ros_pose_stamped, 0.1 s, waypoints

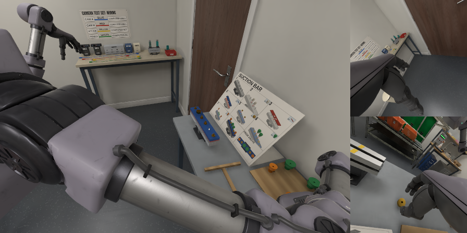R 232 -662 59, 0 0 -100, -36 93 0, 39, tips 15 20 124, 23 73 125, 5 73 125, -11 40 66, -27 38 59. L 592 425 346, 0 0 -100, -100 0 0, 96, tips 15 12 123, 26 -105 124, 5 -106 125, -16 -106 122, -40 -102 103. Base. Camera -51 -409 623, 74 27 -62, 35 -94 1
right_pose: {position: {x: 0.2324, y: -0.6622, z: 0.0587}, orientation: {x: 0.182, y: -0.983, z: 0.001, w: 0.002}}
right_gripper: {position: 0.0386}
right_thumb: {thumb_x: 0.0148, thumb_y: 0.0198, thumb_z: 0.1242}
right_index: {index_x: 0.0229, index_y: 0.0735, index_z: 0.1253}
right_middle: {middle_x: 0.0050, middle_y: 0.0734, middle_z: 0.1253}
right_ring: {ring_x: -0.0113, ring_y: 0.0400, ring_z: 0.0657}
right_little: {little_x: -0.0271, little_y: 0.0377, little_z: 0.0593}
left_pose: {position: {x: 0.5924, y: 0.4251, z: 0.3459}, orientation: {x: 0.707, y: -0.707, z: 0.000, w: 0.000}}
left_gripper: {position: 0.0960}
left_thumb: {thumb_x: 0.0150, thumb_y: 0.0120, thumb_z: 0.1231}
left_index: {index_x: 0.0259, index_y: -0.1054, index_z: 0.1244}
left_middle: {middle_x: 0.0050, middle_y: -0.1062, middle_z: 0.1253}
left_ring: {ring_x: -0.0161, ring_y: -0.1063, ring_z: 0.1217}
left_little: {little_x: -0.0397, little_y: -0.1020, little_z: 0.1032}
base: {forward: 0.0000, left: 0.0000, turn_left: 0.000}

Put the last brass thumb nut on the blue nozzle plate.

right_pose: {position: {x: 0.2354, y: -0.6558, z: 0.0387}, orientation: {x: 0.182, y: -0.983, z: 0.000, w: 0.002}}
right_gripper: {position: 0.0388}
right_thumb: {thumb_x: 0.0149, thumb_y: 0.0201, thumb_z: 0.1242}
right_index: {index_x: 0.0230, index_y: 0.0733, index_z: 0.1259}
right_middle: {middle_x: 0.0050, middle_y: 0.0728, middle_z: 0.1253}
right_ring: {ring_x: -0.0115, ring_y: 0.0400, ring_z: 0.0652}
right_little: {little_x: -0.0271, little_y: 0.0376, little_z: 0.0594}
left_pose: {position: {x: 0.5925, y: 0.4252, z: 0.3460}, orientation: {x: 0.707, y: -0.707, z: 0.000, w: 0.000}}
base: {forward: -0.0001, left: -0.0001, turn_left: -0.001}
